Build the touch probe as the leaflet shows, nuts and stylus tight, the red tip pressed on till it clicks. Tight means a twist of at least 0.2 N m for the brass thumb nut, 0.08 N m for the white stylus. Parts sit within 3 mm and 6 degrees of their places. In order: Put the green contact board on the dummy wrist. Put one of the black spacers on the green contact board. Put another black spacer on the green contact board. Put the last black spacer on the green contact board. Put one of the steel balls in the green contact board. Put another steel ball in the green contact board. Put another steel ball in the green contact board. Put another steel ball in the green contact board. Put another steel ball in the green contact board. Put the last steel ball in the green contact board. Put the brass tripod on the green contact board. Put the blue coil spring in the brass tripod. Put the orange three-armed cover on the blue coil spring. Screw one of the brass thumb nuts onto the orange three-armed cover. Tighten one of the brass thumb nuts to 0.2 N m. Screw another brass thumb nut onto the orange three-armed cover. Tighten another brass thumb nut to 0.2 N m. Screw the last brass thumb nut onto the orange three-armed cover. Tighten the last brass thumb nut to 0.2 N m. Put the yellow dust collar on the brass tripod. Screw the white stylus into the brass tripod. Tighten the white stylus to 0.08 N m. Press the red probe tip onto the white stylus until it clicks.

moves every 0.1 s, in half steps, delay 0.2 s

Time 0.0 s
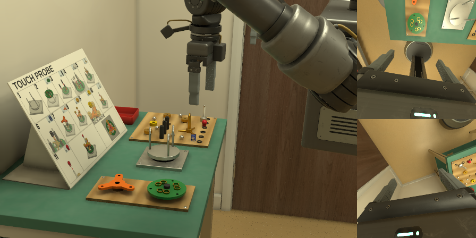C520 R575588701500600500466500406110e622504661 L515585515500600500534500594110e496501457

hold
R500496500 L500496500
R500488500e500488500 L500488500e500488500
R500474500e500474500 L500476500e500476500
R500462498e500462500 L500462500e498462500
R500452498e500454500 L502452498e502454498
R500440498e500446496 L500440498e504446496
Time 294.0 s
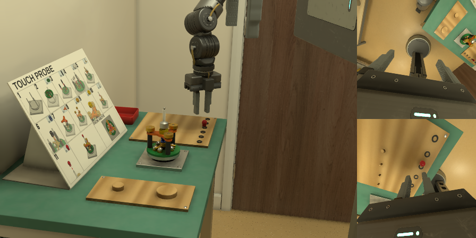C520 R524636633500600500590499544029e552520663 L528539466500600500482500598110e541454406

R505504510
hold
hold
hold
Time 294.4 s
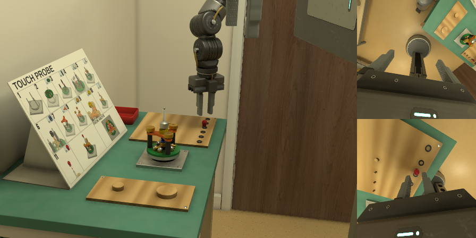C520 R526638636500600500590500544029e553519664 L528539466500600500482500598110e541454406

hold
R500516500
R500530500
R500538500e475514490
R498532500e477512490
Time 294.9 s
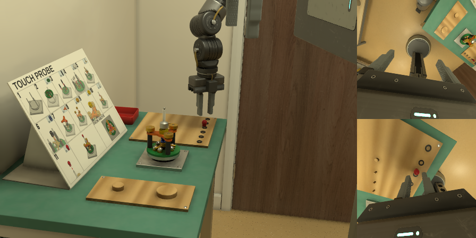C520 R526640636500600500590500544029e552521663 L528538466500600500482500598110e541454406

R498526500e481510492
R502520500
R502512498
hold
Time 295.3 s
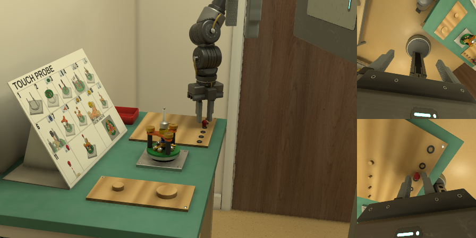C520 R526646637500600500590500544029e548523661 L528539466500600500482500598110e541454406

hold
hold
R500500500500500500481
hold
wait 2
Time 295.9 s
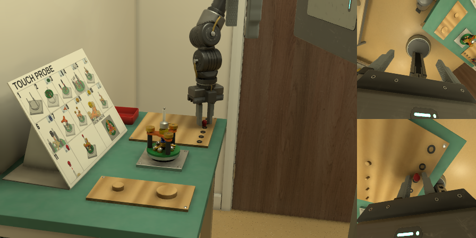C520 R526647636500600500590500544029e548524661 L528539466500600500482500598110e541454406

hold
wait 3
R497474494
R493448485
R478432456
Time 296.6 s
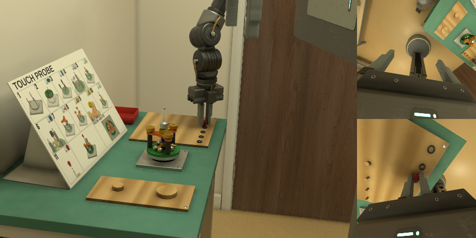C520 R526647636500600500590500544016e548523662 L528539466500600500482500598110e541454406

R465432427500498500500
R453434406
R449436400
R449438400500498498500e423492465
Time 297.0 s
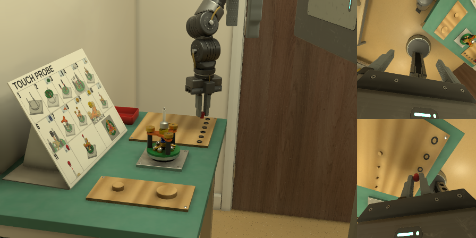C520 R521634627500600500589500545016e546520661 L528538466500600500482500598110e541454406

R451438402
R451436402500496500500
R451436400
R451436402
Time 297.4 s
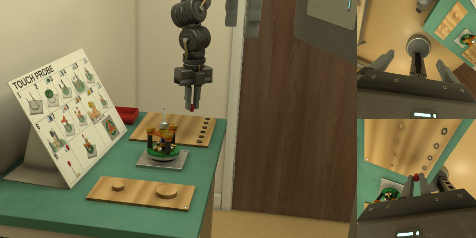C520 R512622608500600500589500546016e531519653 L528539466500600500482500598110e541454406

R451436400
R451438402502498498500
R451440402e416456415
R456454410e426448414
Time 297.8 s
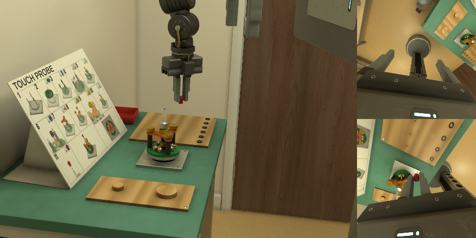C520 R502610589500600500588501547016e515515640 L528539466500600500482500598110e541454406

R461472421500498500500e441462425
R475504448e463494447
R488526475
R497526494
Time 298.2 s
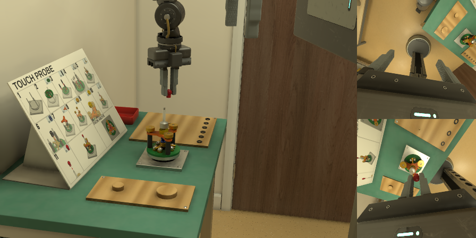C520 R494602573500600500588499548016e503508625 L528539466500600500482500598110e541454406

hold
hold
R502500500
hold
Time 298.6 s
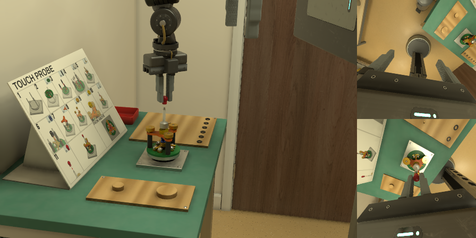C520 R493606571500600500588500548016e502510624 L528538466500600500482500598110e541454406

R500504500
R500510502
R500514502
R500514502
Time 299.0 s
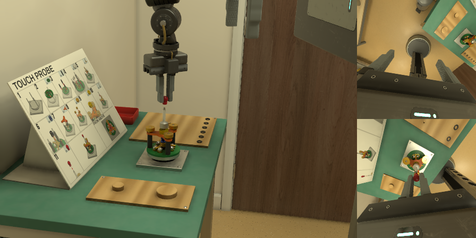C520 R493606571500600500588500548016e502511624 L528539466500600500482500598110e541454406

R498512500
R500510500
R500510498
R500510500
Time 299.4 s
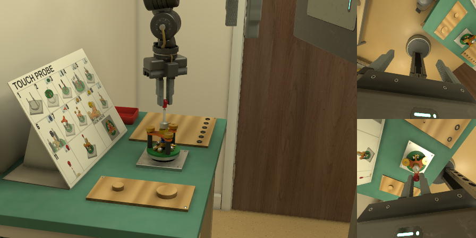C520 R493609571500600500588500548016e502513624 L528539466500600500482500598110e541454406

R500512500
R500512502
R500514500
R500514500
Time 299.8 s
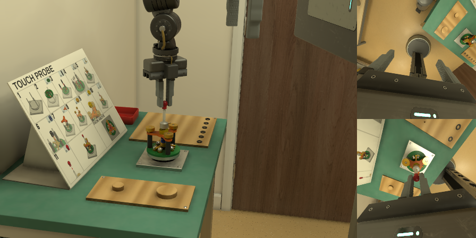C520 R493610571500600500588500548016e502513624 L528538466500600500482500598110e541454406

R502514500
hold
R500510502
R500510502
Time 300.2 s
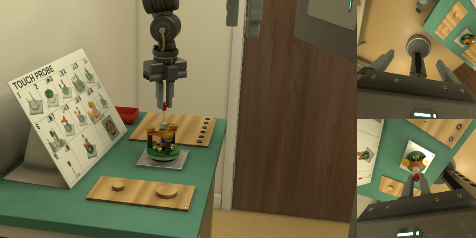C520 R493611571500600500588500548016e502514624 L528539466500600500482500598110e541454406

hold
hold
R500506500
R500502500500500500515
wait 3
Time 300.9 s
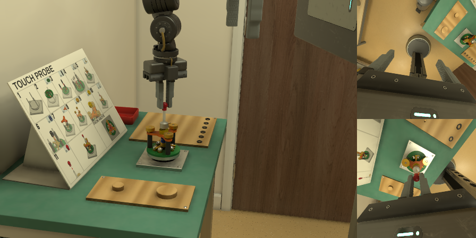C520 R493610571500600500588500548017e502514624 L528539466500600500482500598110e541454406

R502494500
R502476500
R502454502
R503440514
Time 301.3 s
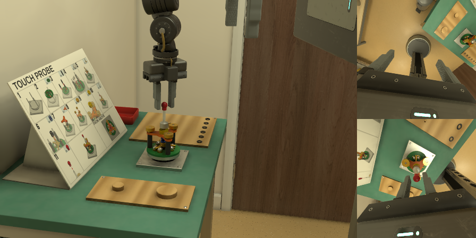C520 R493610571500600500588500548031e502513624 L528538466500600500482500598110e541454406

R509440531
R518458563
R526480588e561482577
R531496602
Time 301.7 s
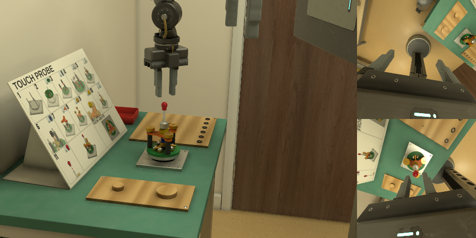C520 R494600575500600500588500548031e507507631 L528539466500600500482500598110e541454406

R529500596
R521502576
R513498551
R506498526
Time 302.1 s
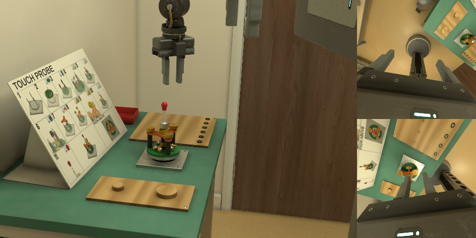C520 R500598593500600500588500548031e521506646 L528539466500600500482500598110e540454406

hold
hold
hold
hold
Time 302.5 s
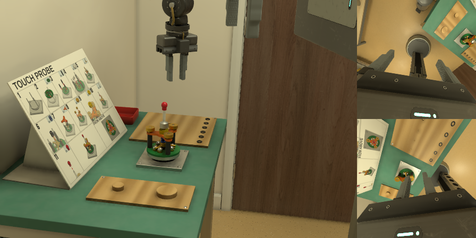C520 R501598598500600500588500548031e524506648 L528539466500600500482500598110e540454406

hold
hold
hold
hold
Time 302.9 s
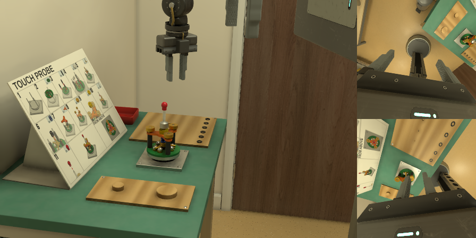C520 R501598598500600500588500548031e524506648 L528538466500600500482500598110e540454406

hold
hold
hold
hold
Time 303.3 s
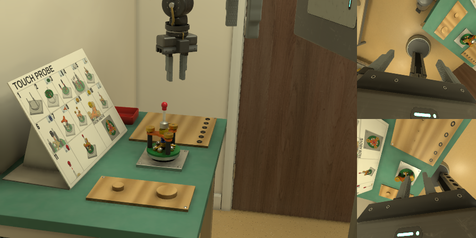C520 R501598598500600500588500548031e524506648 L528539466500600500482500598110e540454406

hold
hold
hold
hold
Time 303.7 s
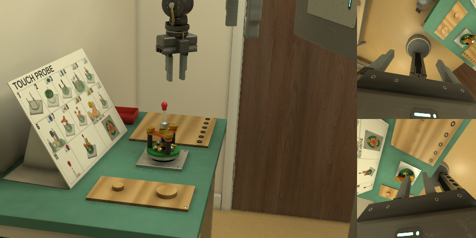C520 R501598598500600500588500548031e524506648 L528539466500600500482500598110e540454406

done
